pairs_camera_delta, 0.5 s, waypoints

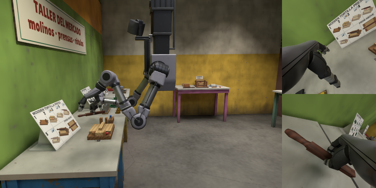R -478 189 1774, -5 98 19, -64 -18 75, 17, tips 15 31 124, 22 63 126, 5 63 125, -12 43 56, -28 40 51. L -298 90 1071, -2 98 18, 100 2 4, 96, tips 15 12 123, 26 -106 124, 5 -106 125, -16 -106 122, -40 -102 103. Base. Camera 566, -1 -99 -17

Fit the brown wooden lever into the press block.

R: position x=+25 y=-39 z=-38 rotation rx=+2.5 ry=-34.9 rz=-1.6 grip=-15 thumb thumb_x=+6 thumb_y=+41 thumb_z=-22 index index_x=-2 index_y=-25 index_z=-10 middle middle_x=+0 middle_y=-23 middle_z=-11 ring ring_x=+0 ring_y=+0 ring_z=+0 little little_x=+0 little_y=+0 little_z=+0 | L: position x=+0 y=+0 z=+0 rotation rx=+0.0 ry=+0.1 rz=+0.0 thumb thumb_x=+0 thumb_y=+0 thumb_z=+0 index index_x=+0 index_y=+0 index_z=+0 middle middle_x=+0 middle_y=+0 middle_z=+0 little little_x=+0 little_y=+0 little_z=+0
